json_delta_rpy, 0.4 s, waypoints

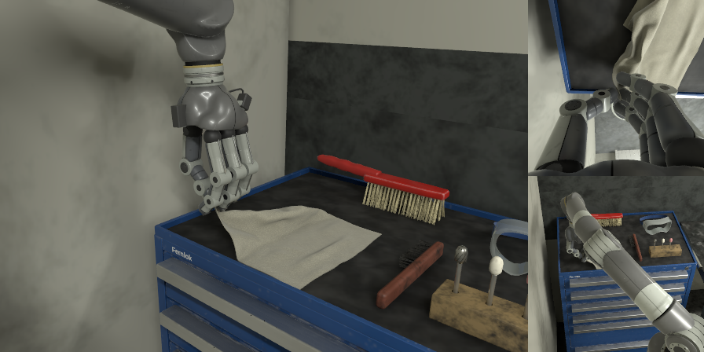R 357 -631 1044, -9 0 -100, -100 -3 9, 0, tips 0 -8 174, 30 9 176, 0 14 178, -30 7 176. Camera -162 -140 1321, 61 -72 -32, -76 -65 1

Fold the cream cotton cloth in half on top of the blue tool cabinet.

{"arm": {"position": {"x": -32.7, "y": 2.2, "z": 14.6}, "rotation": {"roll": 1.5, "pitch": -9.3, "yaw": -4.7}, "thumb": {"thumb_x": 0.0, "thumb_y": 3.5, "thumb_z": -1.4}, "index": {"index_x": 0.0, "index_y": -0.1, "index_z": 0.0}, "middle": {"middle_x": 0.0, "middle_y": -5.9, "middle_z": -2.0}, "ring": {"ring_x": 0.0, "ring_y": 0.4, "ring_z": 0.0}}}
